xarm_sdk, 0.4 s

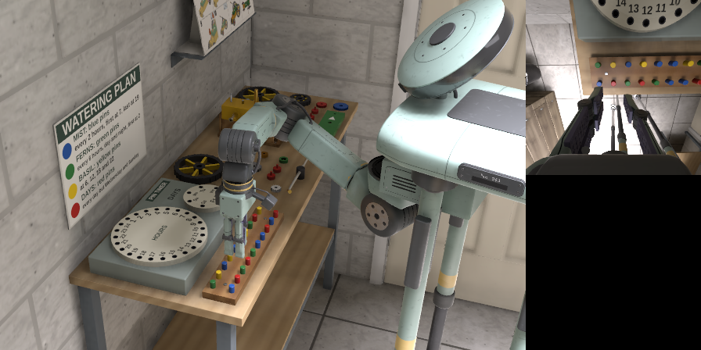R 470 276 130, 0 0 -100, 22 -97 0, 33. Base. Camera -244 1309 1045, 46 -73 -51, -84 -54 2
arm.set_servo_cartesian([470.2, 275.8, 129.8, 179.8, 0.1, 12.9])
arm.set_gripper_position(236)
base.move(0.0, 0.0, 0.0)

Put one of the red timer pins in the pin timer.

arm.set_servo_cartesian([472.9, 275.5, 98.7, 179.9, 0.2, 13.7])
arm.set_gripper_position(156)
